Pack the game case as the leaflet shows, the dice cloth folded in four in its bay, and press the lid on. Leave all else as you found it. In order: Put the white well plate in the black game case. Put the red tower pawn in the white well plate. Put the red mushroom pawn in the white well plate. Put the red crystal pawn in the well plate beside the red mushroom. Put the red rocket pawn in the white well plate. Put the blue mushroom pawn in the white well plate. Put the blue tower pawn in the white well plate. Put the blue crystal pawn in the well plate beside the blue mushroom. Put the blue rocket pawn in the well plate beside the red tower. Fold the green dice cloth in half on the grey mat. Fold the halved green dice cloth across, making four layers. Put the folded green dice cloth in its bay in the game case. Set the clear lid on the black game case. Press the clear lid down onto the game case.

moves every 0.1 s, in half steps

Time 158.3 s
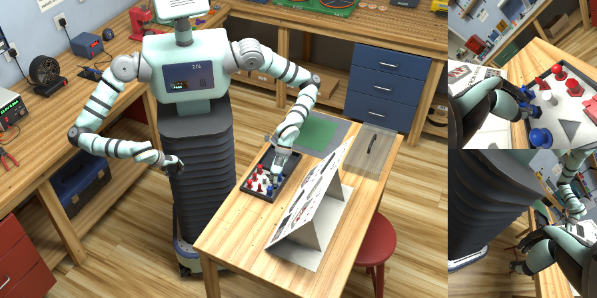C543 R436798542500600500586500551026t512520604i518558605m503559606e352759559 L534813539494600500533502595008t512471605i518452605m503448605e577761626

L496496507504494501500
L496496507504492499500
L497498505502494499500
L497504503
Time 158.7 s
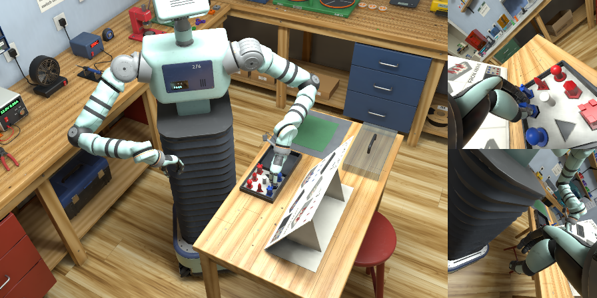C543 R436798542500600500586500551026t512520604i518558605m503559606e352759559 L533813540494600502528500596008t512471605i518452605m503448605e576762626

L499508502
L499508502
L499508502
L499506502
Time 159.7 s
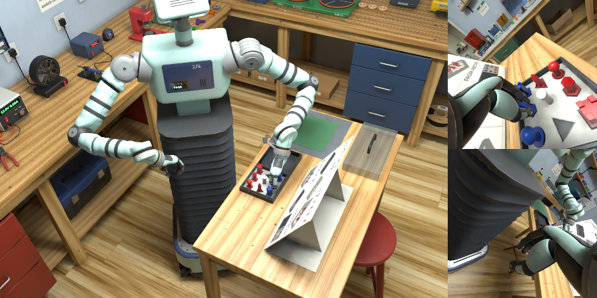C543 R436798542500600500586500551026t512520604i518558605m503559606e352759559 L533816540494600502528499596010t512472605i518452605m503447605e576763626

Lt500502500i500498500m500498500
Lt500502500i500497500m500498500
Lt500504500i500496500m500496500
Lt501505500i500493500m500495500
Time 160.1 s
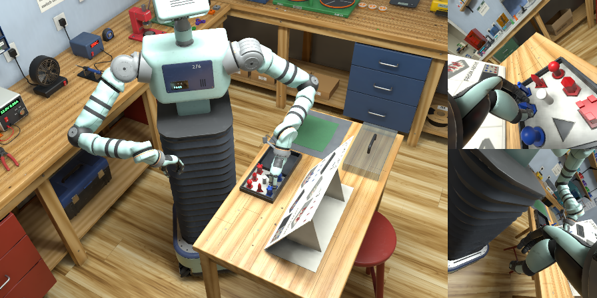C543 R436798542500600500586500551026t512520604i518558605m503559606e352759559 L533816540494600502528499596014t511474605i518449606m503445605e576763626

Lm500498500
hold
L499496502
L499476502
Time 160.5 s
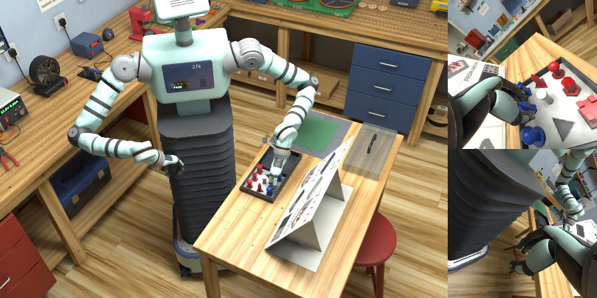C543 R436798542500600500586500551026t512520604i518558605m503559606e352759559 L533816540494600502528499596023t512478605i518443606m503442605e576763626

L499446502500498500500
L505414505500492500500
L515390512500484500500
L531386523501478498500e537428516
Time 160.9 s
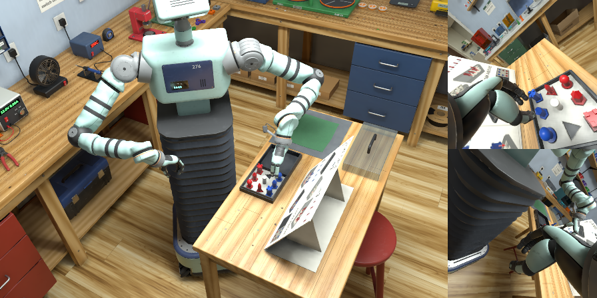C543 R436798541500600500586500551026t512520604i518558605m503559606e352759559 L535799541494600502522500598023t512479605i518443606m503443605e582754626

L549390532501474498500e534414534
L566398532501470498500e529406547
L581408524501468498500e516420550
L595426509501468498500
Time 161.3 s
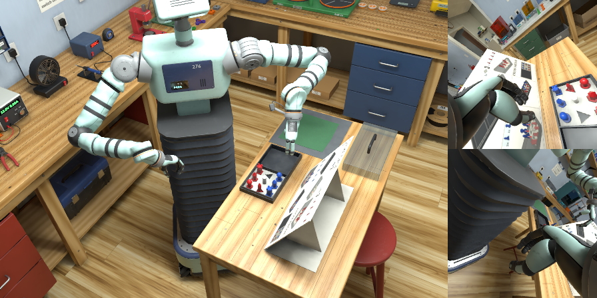C543 R436798542500600500586500551026t512520604i518558605m503559606e352759559 L549776547495600500500500600023t512479605i518443606m503443605e587735636

L607444493501466496500
L614462508501466496500
L612480536499466496500
L600510558499464496500e468534572
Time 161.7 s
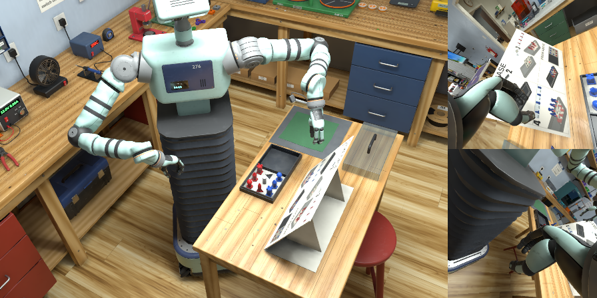C543 R436798541500600500586500551026t512520604i518558605m503559606e352759559 L574768550496600499475500597023t512479605i518443606m503443605e585732646

L585544568502464494500e461546568
L562578556502466494500e459558551
L538604537501470496500e459568530
L522614520503472497500e460574512
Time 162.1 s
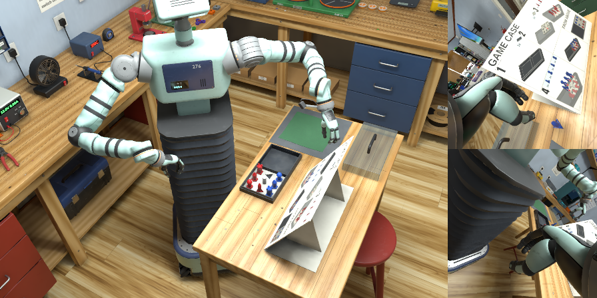C543 R436798542500600500586500551026t512520604i518558605m503559606e352759559 L588785562499600499452500588023t512479605i518443606m503443605e576745657

L511610511503476497500e459574499
L504592507501484498500
L499568504501488498500
L497538503
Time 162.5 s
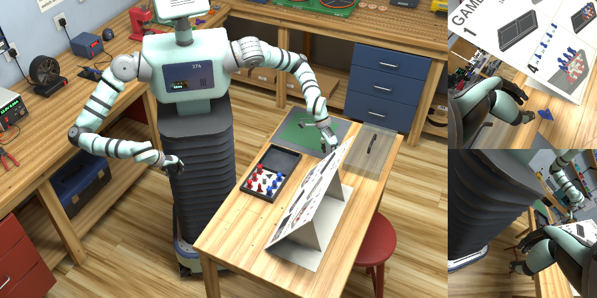C543 R436798542500600500586500551026t512520604i518558605m503559606e352759559 L590805563500600500440500580023t512479605i518443606m503443605e568758656

hold
hold
L498520501500492500500
L498542501500484500500t500501500i500499500m500499500
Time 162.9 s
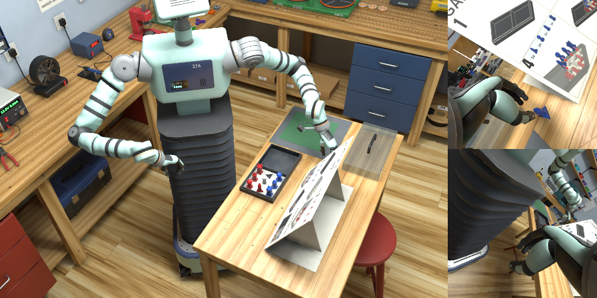C543 R436798542500600500586500551026t512520604i518558605m503559606e352759559 L589809564500600500437500578023t512479605i518443606m503443605e566761655

L498544501500482500500
L496536501498486499500
L497520503500492500500
L498504501
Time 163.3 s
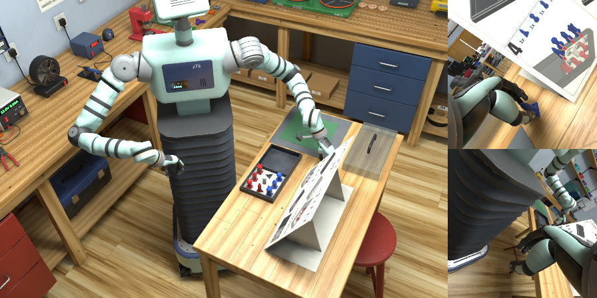C543 R436798542500600500586500551026t512520604i518558605m503559606e352759559 L589817564500600500430500571025t512479605i518442606m503442605e561768654

hold
hold
L499496502t500496500i500504500m500503500
Lt500494500i500506500m500505500
hold
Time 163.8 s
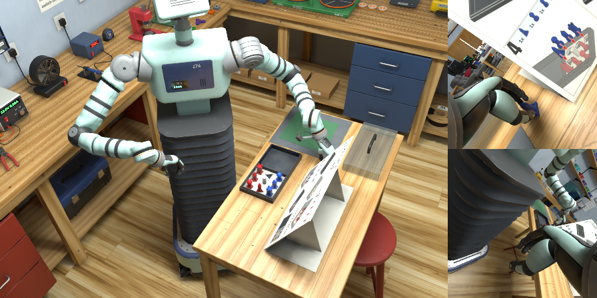C543 R436798542500600500586500551026t512520604i518558605m503559606e352759559 L589817564500600500430499571019t512477605i518445606m503444605e561768653

Lt500495500i500506500m500505500
Lt500495500i500506500m500505500
Lt500495500i500506500m500505500
Lt500499500i499502500m500505500
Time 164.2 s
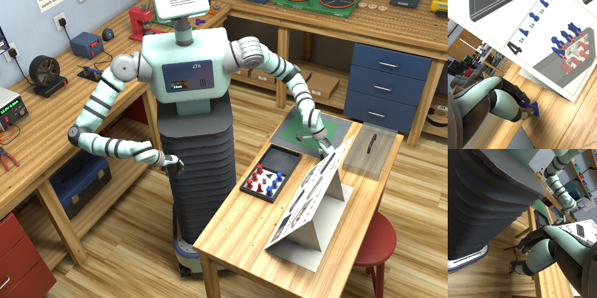C543 R436798542500600500586500551026t512520604i518558605m503559606e352759559 L589817564500600500430499571009t512472605i518451606m503450605e561768653

Li499501499m500505500
Lm501503500
Lt501492498i500506498m501500499
Lt501489497i500507498
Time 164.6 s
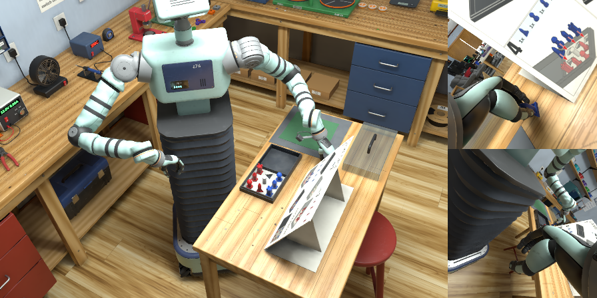C543 R436798542500600500586500551026t512520604i518558605m503559606e352759559 L589817564500600500430499571008t512473605i518451605m504452606e561768653

Lm500500499
L499492502t501491498m500502499
L499470502500504500500t501492498m500503499
L498442501498510499500
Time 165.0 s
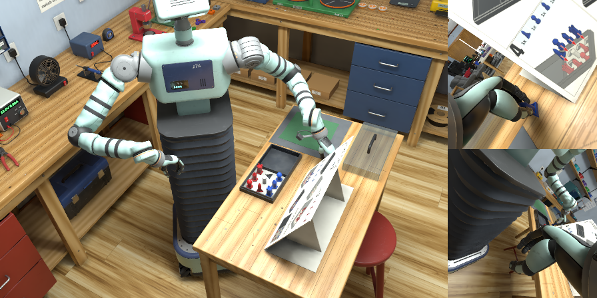C543 R436798542500600500586500551026t512520604i518558605m503559606e352759559 L589816564500600500430499571007t512471605i518452606m504451605e562766654

L496414501498524499500
L494392500500538500500t501491497i499507498
L488384499502546501500t502490497m500503499
L480382497500552500500i499508498
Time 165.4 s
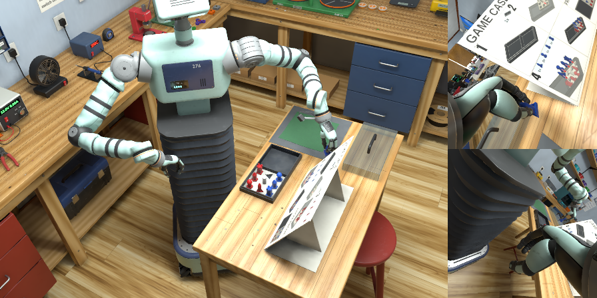C543 R436798542500600500586500551026t512520604i518558605m503559606e352759559 L588793564500600500451500587007t512471605i518452606m503451605e572749658

L460388494500558500500e536412503
L440402490500562500500e527434493
L415438484499564502500e522460479
L394472478501564502500e524478463
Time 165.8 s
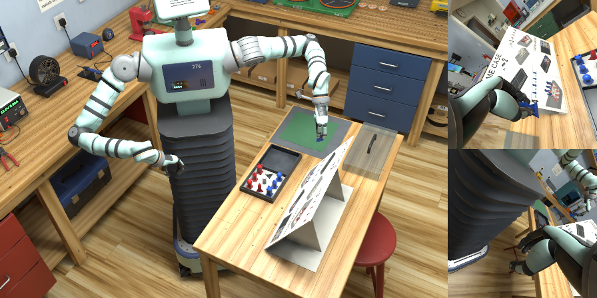C543 R436798542500600500586500551026t512520604i518558605m503559606e352759559 L575774561501600500495500600007t512471605i518452606m503452605e579735657

L389488473501564502500
L390496471499564502500
L389506481499564502500
L388520493499564502500
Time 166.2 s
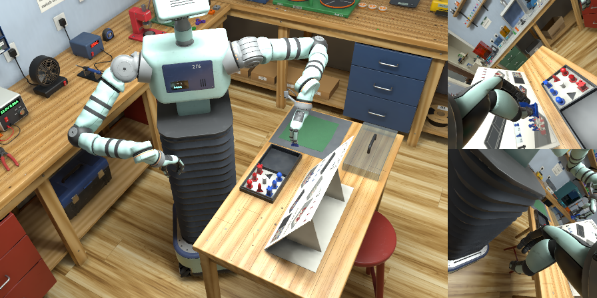C543 R436798542500600500586500551026t512520604i518558605m503559606e352759559 L551774555501600501543499590007t512471605i518452606m503452605e586731644

L401546500499562502500e511522435
L417572503499560502500e501552440
L441592503499556502500e490572452
L464604503499552502500e480582466
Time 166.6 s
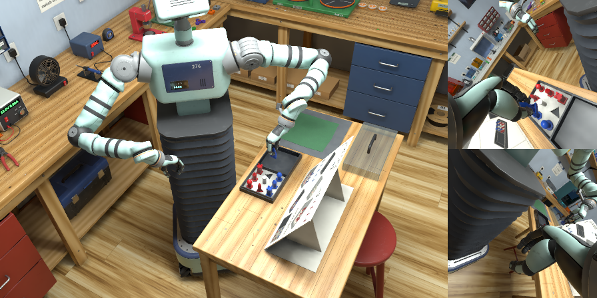C543 R436798542500600500586500551026t512520604i518558605m503559606e352759559 L533789554501600500578499563007t512471605i518452606m503452605e587740631

L479600503499544502500e475576477
L489588503499534502500e473564485
L495566503500520500500
L497544503500508500500
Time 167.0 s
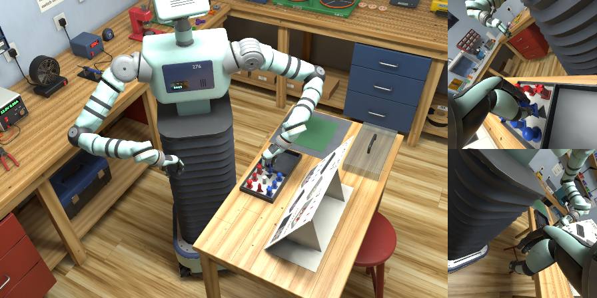C543 R436798542500600500586500551026t512520604i518558605m503559606e352759559 L530810554500600500592500540007t512471605i518452606m503452605e581754627

L497522503500504500500
hold
hold
hold
hold
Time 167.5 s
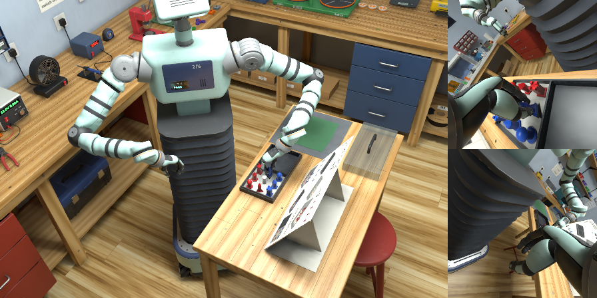C543 R436798542500600500586500551026t512520604i518558605m503559606e352759559 L530813554500600501592500538007t512471605i518452606m503452605e580756626

L499498502500498500500
L499502502504494501500
L500504500507490504500
L498506499505492503500
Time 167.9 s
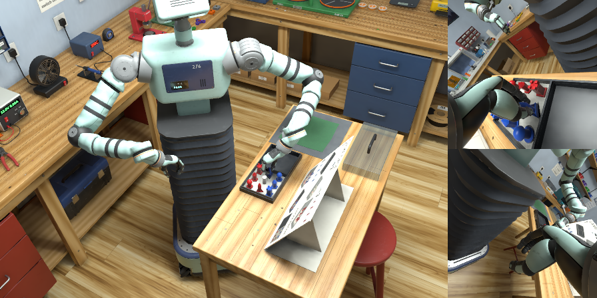C543 R436798542500600500586500551026t512520604i518558605m503559606e352759559 L530814554498600504590500543007t512471605i518452606m503452605e580756626

L498508501
L499506502
L499506502
hold
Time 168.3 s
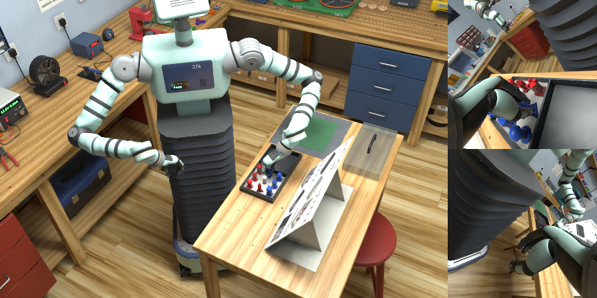C543 R436798542500600500586500551026t512520604i518558605m503559606e352759559 L530816554498600504590500543007t512471605i518452606m503452605e579758626

hold
Lt501493498i500506498
Lt500497499i500502499m500501499
Lt500501500i500499500m500499500
Lt500501500i499498500m500498500
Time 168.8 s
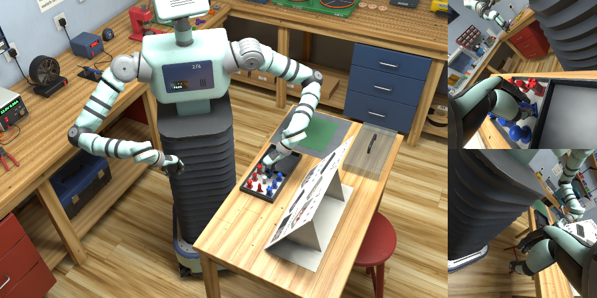C543 R436798542500600500586500551026t512520604i518558605m503559606e352759559 L530816554498600504590500543008t512472605i518452606m503451605e579758626

Lt500501500i499498500m500498500
Lt500502500i500497500m500497500
Lt500505499i500493499m500494500
Lt501505499i500493499
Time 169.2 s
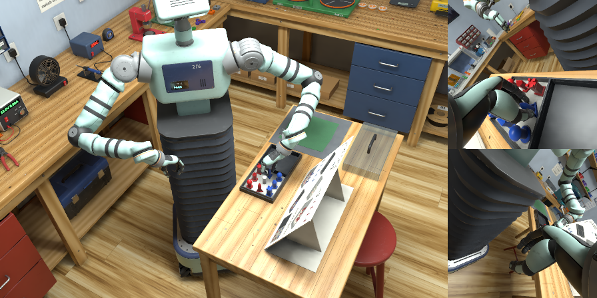C543 R436798542500600500586500551026t512520604i518558605m503559606e352759559 L530816554498600504590500543017t512476605i518447606m503447605e579758626

Lt501503499i500496499
hold
L499494502t500499500
L499478502
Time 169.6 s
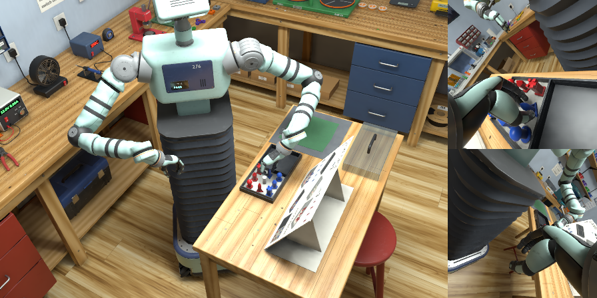C543 R436798542500600500586500551026t512520604i518558605m503559606e352759559 L530816554498600504590500543021t513478604i518444605m503444605e579757626

L500458506
L506444524498500499500
L511438544497500497500
L514448556497500497500e515444554
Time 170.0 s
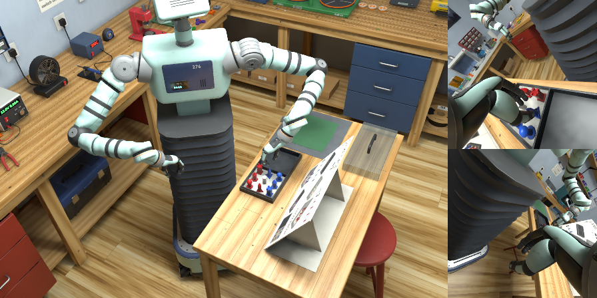C543 R436798541500600500586500551026t512520604i518558605m503559606e352759559 L532805559499600502590500544020t513477604i518444605m503444605e584748631

L516462558496500499500e505454559
L512472547
L508482531498500499500
L506490516
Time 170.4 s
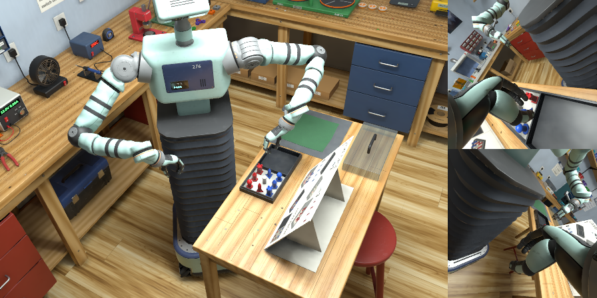C543 R436798542500600500586500551026t512520604i518558605m503559606e352759559 L535798569500600500590500544020t513477604i518444605m503444605e584739642

L500496506
hold
hold
E498499
E484499
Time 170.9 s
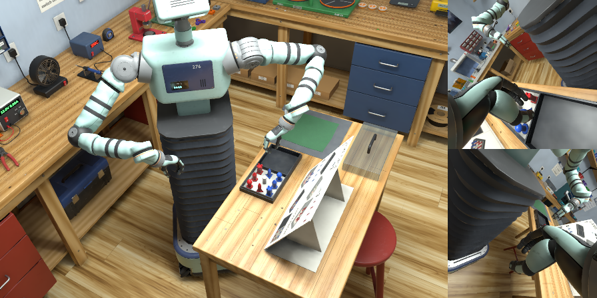C543 R436798542500600500586500551026t512520604i518558605m503559606e352759559 L535798569500600500590500544020t513477604i518444605m503444605e584739643

E457497
E423495
E393493
E372492
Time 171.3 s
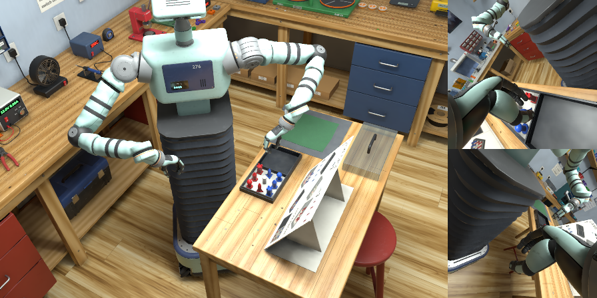C543 R436798542500600500586500551026t512520604i518558605m503559606e352759559 L535798569500600500590500544020t513477604i518444605m503444605e584739642

E363492
E368492
E387493
E416494
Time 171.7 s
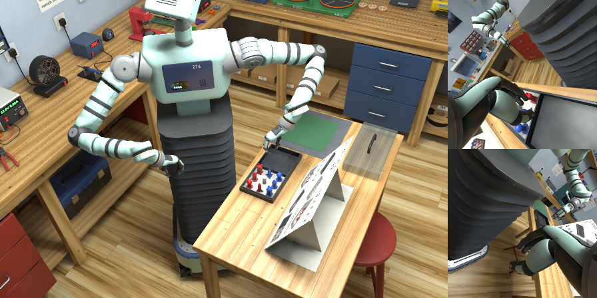C543 R436798542500600500586500551026t512520604i518558605m503559606e352759559 L535798569500600500590500544020t513477604i518444605m503444605e584739642

E451497
hold
hold
hold
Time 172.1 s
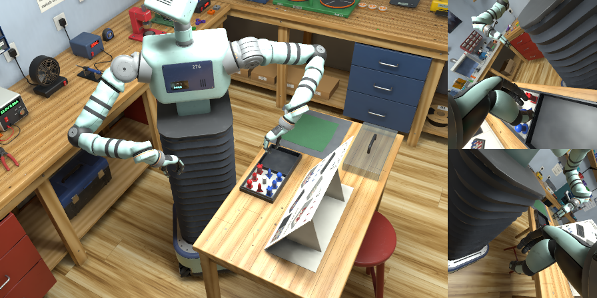C543 R436798542500600500586500551026t512520604i518558605m503559606e352759559 L535798569500600500590500544020t513477604i518444605m503444605e584739642

hold
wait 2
B500500501
B498502508
B494505520
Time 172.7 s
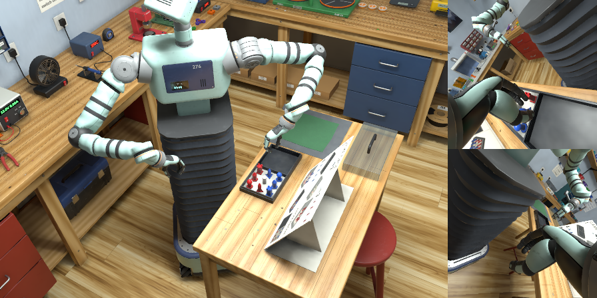C543 R437798541500600500585500553026t512520604i518558605m503559606e353759558 L536798571500600500589500545020t513477604i518444605m503444605e584739644

B489507532
B485510544
B482512555
B480514563
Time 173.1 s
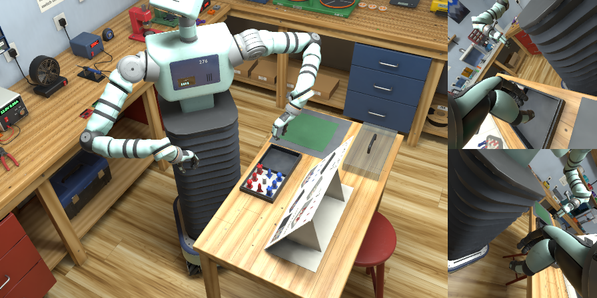C543 R453798548500600500576500565026t512520604i518558605m503559606e365759552 L546798592500600500581500558020t513477604i518444605m503444605e583738668

B478515568
B476515572
B475515573
B476516572
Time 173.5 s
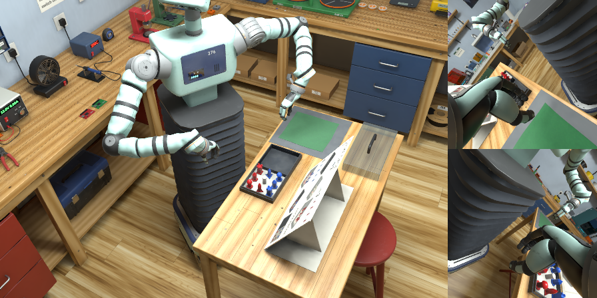C543 R474798561500600500560500580026t512520604i518558605m503559606e387759545 L555798624500600500567500575020t513477604i518444605m503444605e574739706

B478515568
B480513562
B482512554
B486510543
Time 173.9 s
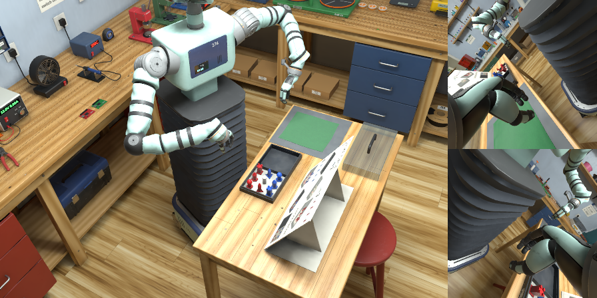C543 R489798575500600500545500590026t512520604i518558605m503559606e407759543 L557798652500600500552500585020t513477604i518444605m503444605e560739737

B490507531
B494504519
B498502509
B501503509
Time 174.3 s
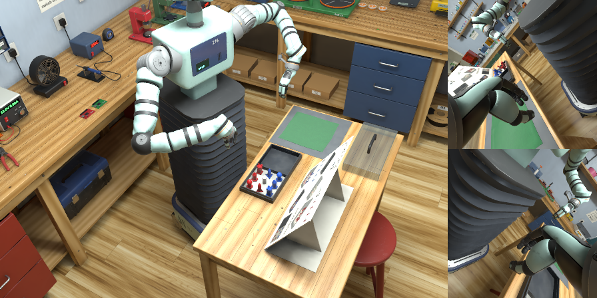C543 R492798579500600500540500592026t512520604i518558605m503559606e414759543 L556798659500600500547500588020t513477604i518444605m503444605e554739747

B503508520
B504513533
B504517545
B505521555
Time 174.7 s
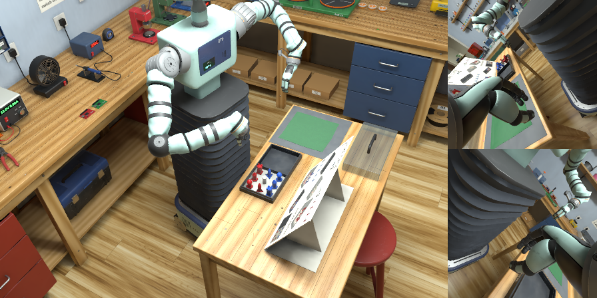C543 R507798585500600500529500596026t512520604i518558605m503559606e430759541 L561798672500600500537500593020t513477604i518444605m503444605e549739758

B506525563
B506527569
B506528572
B506529573
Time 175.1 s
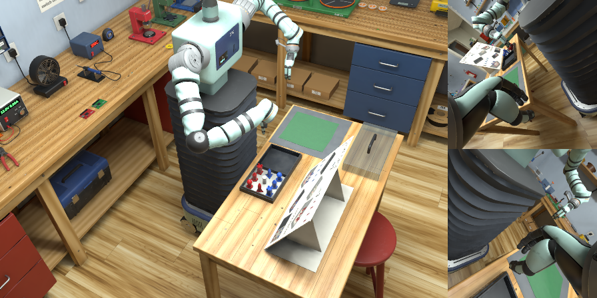C543 R531798602500600500508500600026t512520604i518558605m503559606e464759543 L565798699500600500516500599020t513477604i518444605m503444605e535739779

B506528572
B506526568
B505524561
B504521552
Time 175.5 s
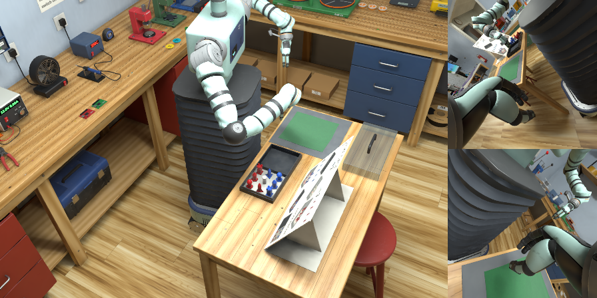C543 R549798623500600500487500599026t512520604i518558605m503559606e497759552 L563798725500600500496500600020t513477604i518444605m503444605e517739798

B504516542
B503511531
B502507518
hold
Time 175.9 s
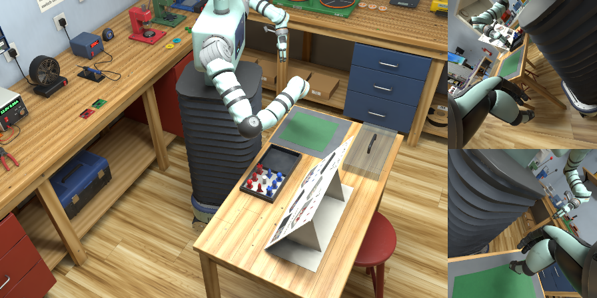C543 R555798632500600500479500598026t512520604i518558605m503559606e511759558 L561798735500600500488500599020t513477604i518444605m503444605e508739805

hold
hold
hold
hold
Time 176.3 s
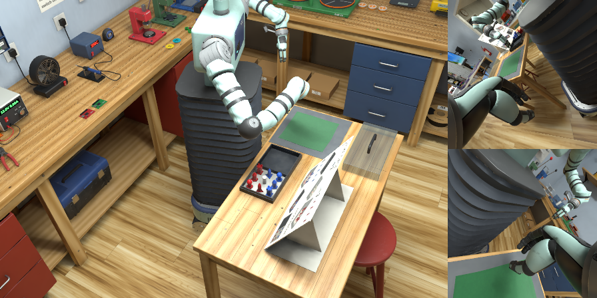C543 R555798632500600500480500598026t512520604i518558605m503559606e512759558 L561798734500600500488500599020t513477604i518444605m503444605e508739805

hold
Lt500501501
Lt500506502i500493502m500506496
Lt500517502i498481502m501515484
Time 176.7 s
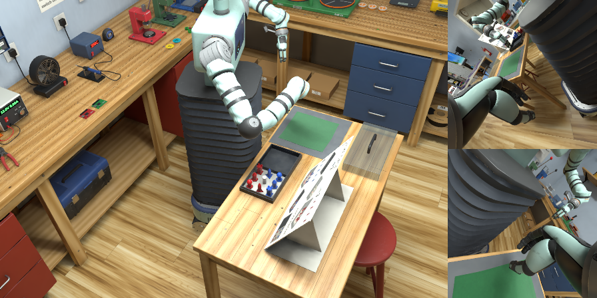C543 R555798632500600500480500598026t512520604i518558605m503559606e512759558 L561798735500600500488500599024t513480606i518440606m503448603e508739805

Lt500527500i496472500m501518470
Lt500527497i495475497m501511467
Lt500519497m501505477
Lm501501487
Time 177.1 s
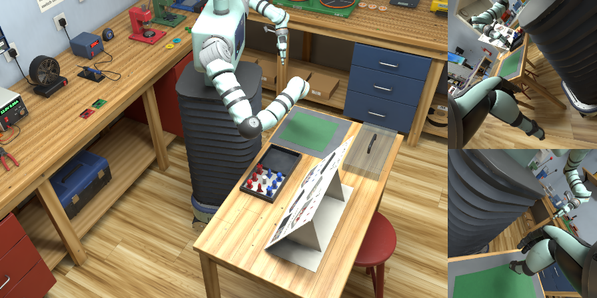C543 R555798632500600500480500598026t512520604i518558605m503559606e512759558 L561798735500600500488500599058t513508604i513413604m505463568e508739805

Lm501501493
Lm500500496
Ri500501500 Li500499500
Rt500495501i499507501m501495497
Rt500484502i498518502m501482483
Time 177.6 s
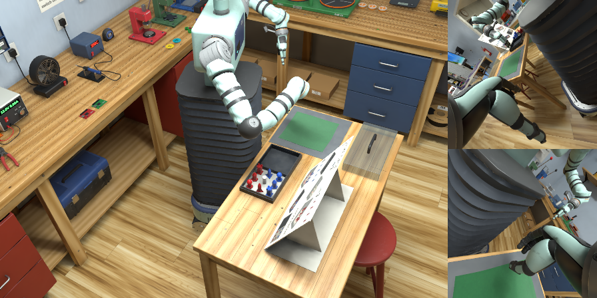C543 R555798632500600500480500598027t512519605i518560605m503558605e512759558 L561798734500600500488500599060t513510603i513412604m505463562e508739805

Rt500475500i496526500m502479470
Rt500475498i496523497m502485464
Rm501494476
Rm500500487
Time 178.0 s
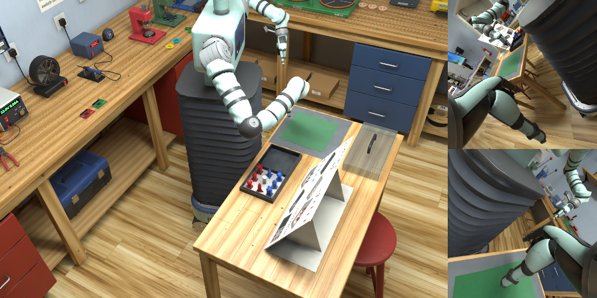C543 R555798632500600500480500598057t512493604i513587604m505537568e512759558 L561798735500600500488500599060t513510603i513412604m505463562e508739805

Rm500500494
hold
hold
hold
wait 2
